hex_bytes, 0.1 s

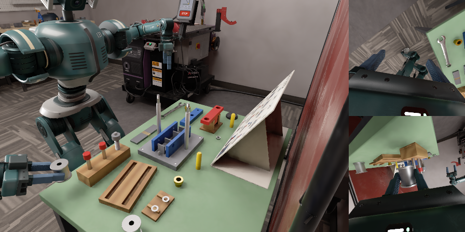R -318 433 452, 78 38 49, -53 0 85, 38. L -38 341 1214, 0 100 0, 22 0 -98, 110. Base. Camera 522, 1 49 87, 100 -1 0

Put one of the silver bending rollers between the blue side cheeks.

79E7FD7D6800800800FFF800800800800800800000800800800
